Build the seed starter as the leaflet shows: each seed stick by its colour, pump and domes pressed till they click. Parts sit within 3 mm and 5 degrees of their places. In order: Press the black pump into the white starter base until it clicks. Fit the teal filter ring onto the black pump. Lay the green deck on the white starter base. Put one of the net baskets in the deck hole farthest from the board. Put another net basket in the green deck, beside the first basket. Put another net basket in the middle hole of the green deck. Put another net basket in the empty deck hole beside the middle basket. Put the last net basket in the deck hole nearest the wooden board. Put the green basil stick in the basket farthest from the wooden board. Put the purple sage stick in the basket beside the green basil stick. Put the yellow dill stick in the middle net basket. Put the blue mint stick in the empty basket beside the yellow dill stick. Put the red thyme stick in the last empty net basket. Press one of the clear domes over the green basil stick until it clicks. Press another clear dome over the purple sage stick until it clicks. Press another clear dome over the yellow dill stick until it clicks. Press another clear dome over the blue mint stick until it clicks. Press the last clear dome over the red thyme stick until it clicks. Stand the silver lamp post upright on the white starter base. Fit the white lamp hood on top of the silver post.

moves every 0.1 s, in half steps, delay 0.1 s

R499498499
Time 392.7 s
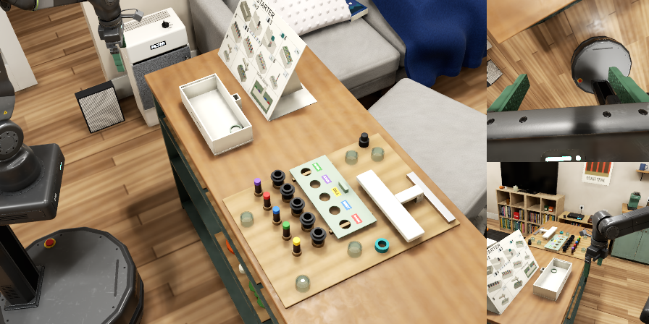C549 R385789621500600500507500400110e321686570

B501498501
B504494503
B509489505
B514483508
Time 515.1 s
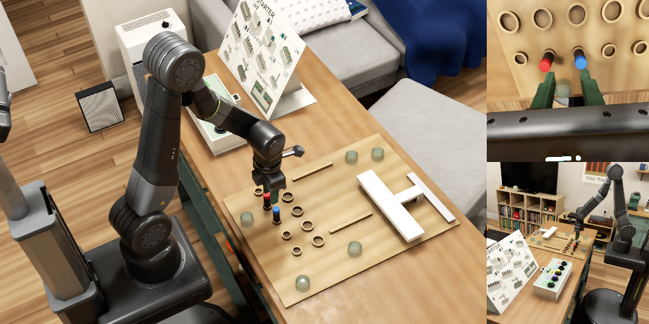C549 R496830505499600500542501409034e452692490

R505508491
hold
hold
hold
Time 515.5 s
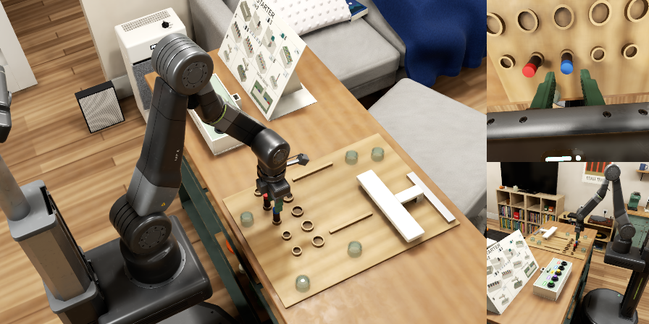C549 R498833501500600500542500409034e455693491

hold
hold
R497500500
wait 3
R501524501501500499500
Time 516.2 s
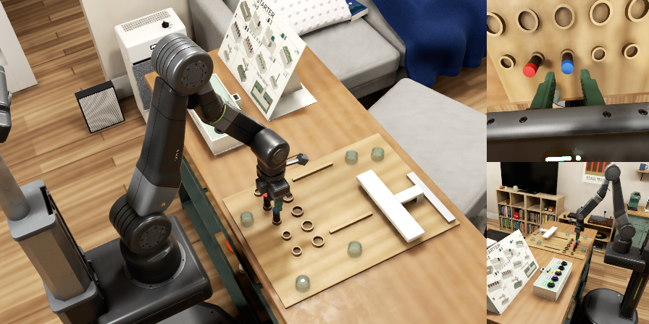C549 R498833502500600500542500409034e455693491

R503546503
R501540501
R500522500
hold
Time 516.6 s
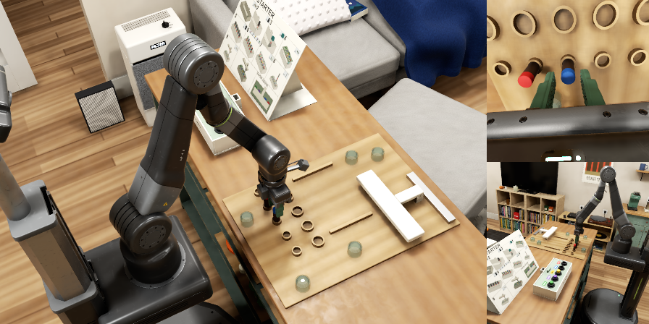C549 R498840502500600500542500409034e461697495

hold
R499498499500500500466
hold
hold
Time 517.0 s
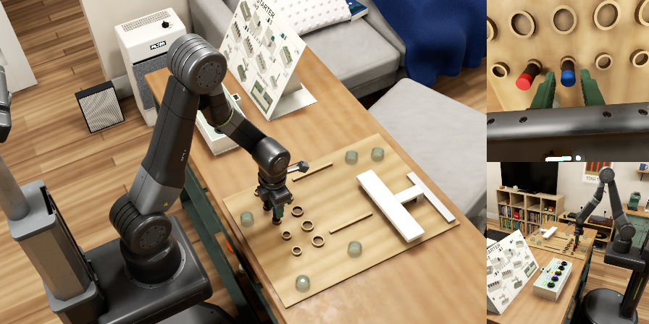C549 R498841502500600500542500409034e462698496

hold
R499500499
hold
R499496499
R499472499
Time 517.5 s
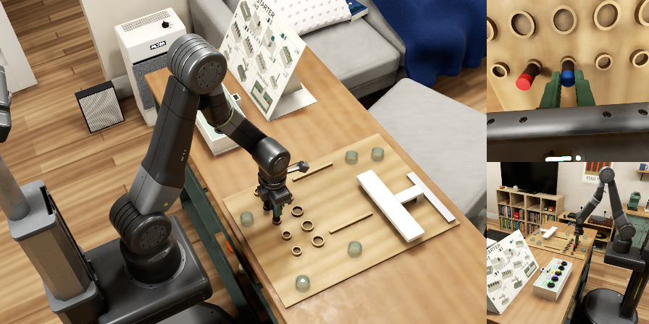C549 R498841502500600500542500409018e462698496

R499444501
R493422507
R488412519
R478422542
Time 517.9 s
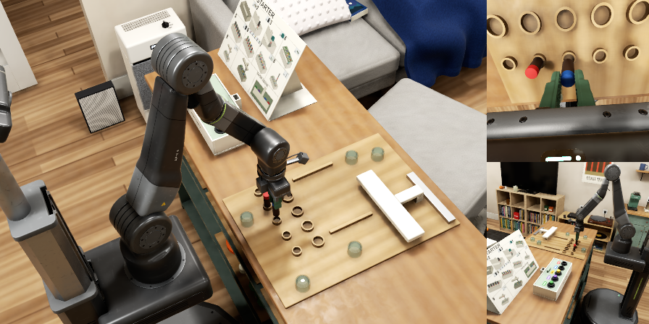C549 R498831503500600500542500409018e453692490

R467440564
R459466582
R457484590
R454496593
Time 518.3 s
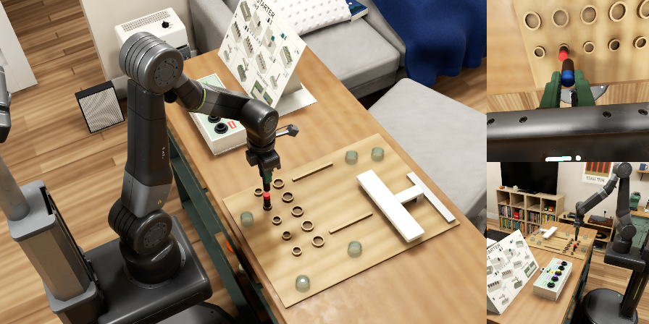C549 R492817516501600500542499409018e440687487

R454498593
R454500593
R454498593
R453500592
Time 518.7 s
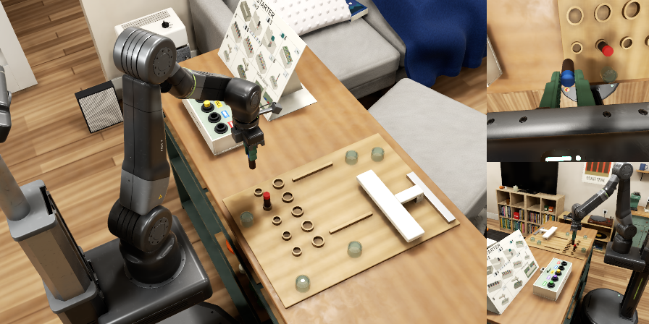C549 R482816537501600499542499409018e436689495

R453500592
R454500593
R456498592
R456498592
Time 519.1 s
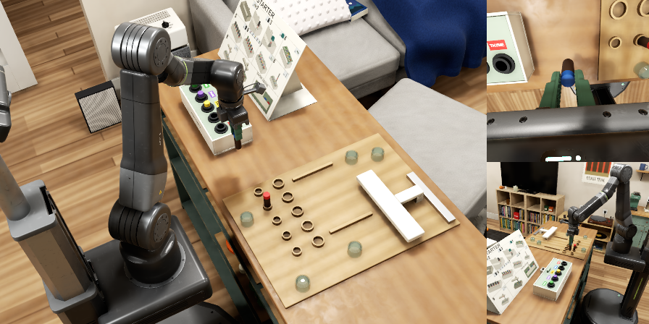C549 R472816557501600500542499409018e433692505

R456498592
R454498591
R454498591
R456502589
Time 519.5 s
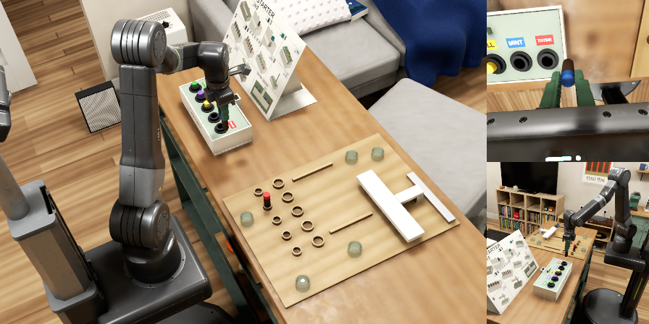C549 R462816578500600499542499409018e429697516

R459506582
R471512557
R482516532
R492510512
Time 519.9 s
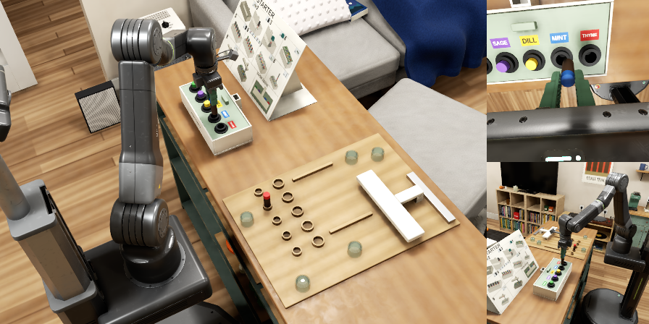C549 R453818596500600499542499409018e426703527

hold
hold
hold
hold
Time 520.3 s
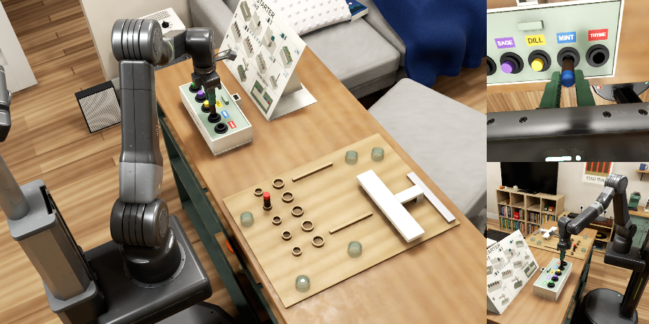C549 R452819598500600500542500409018e425705528

hold
R501498496
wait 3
R499506499
R499516499
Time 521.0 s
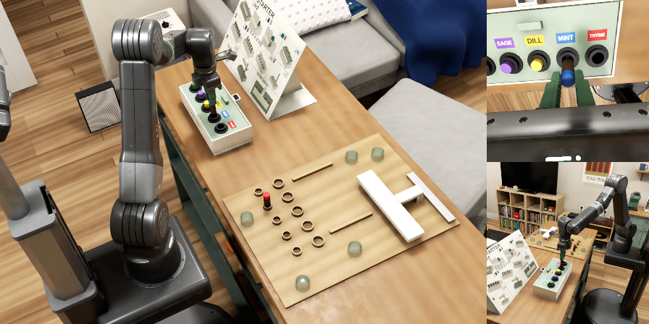C549 R452819597500600500542500409018e425704528

R499530499
R500540497
R500546497
R500546497
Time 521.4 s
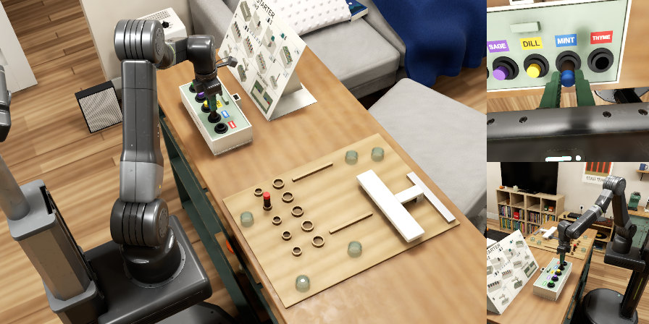C549 R452827597500600500542500409018e426707531

R500538497
R500524497
R500510497
hold
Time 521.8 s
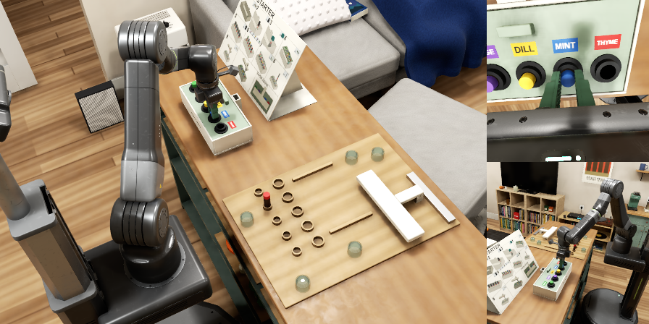C549 R452834597500600500542500409018e426711535

hold
R499498499500500500514
R499498499500500500512
hold
hold
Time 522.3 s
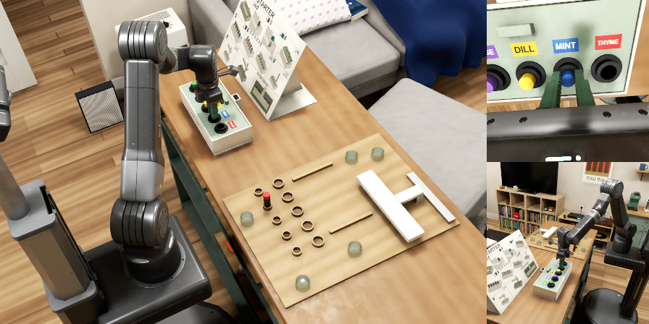C549 R452834597500600500542500409024e426711536

hold
hold
R501486499
R501462499
R507448480
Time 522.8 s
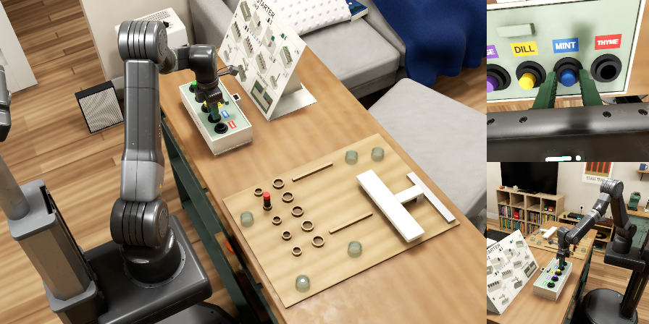C549 R452833598500600500542500409030e426711535

R521450449
R534464426500500500504
R540486413
R543502407
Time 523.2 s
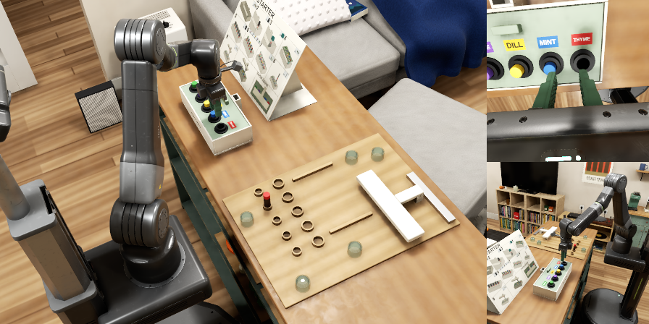C549 R457823588500600500542500409030e428703525

R544506405
R544506405
R544508405
R544508405
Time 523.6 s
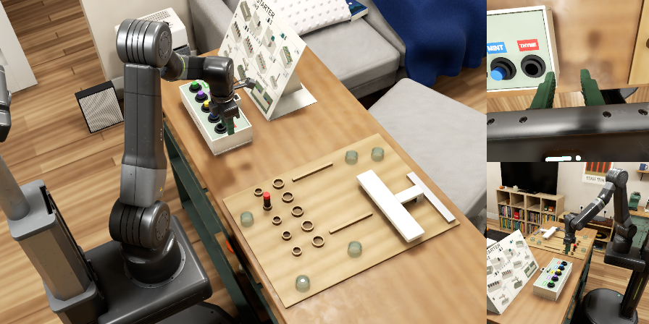C549 R466824568500600500542500409034e433697515

R543508407
R544508405
R544508405
R544506405
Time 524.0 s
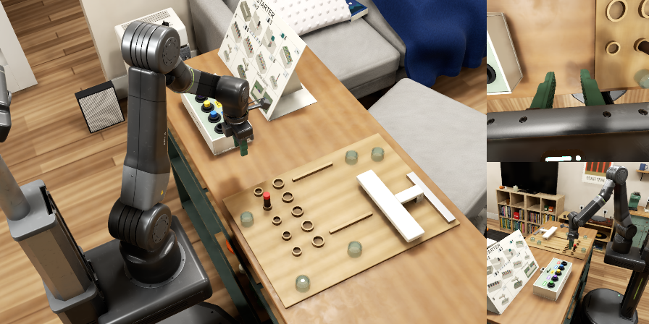C549 R476827547500600500542500409034e438694507

R544506405
R543510407
R541514408
R534516426
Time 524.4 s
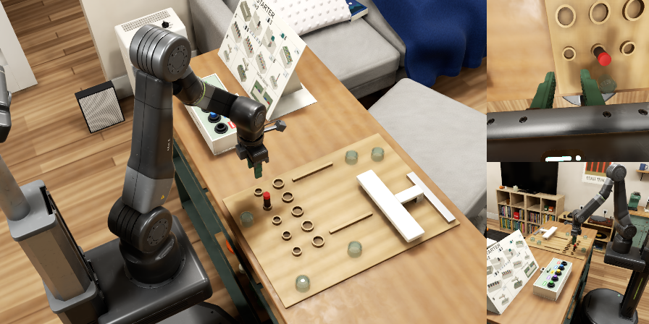C549 R485828529500600500542500409034e444692499

R523520453
R510518477
R502510491
R500502497
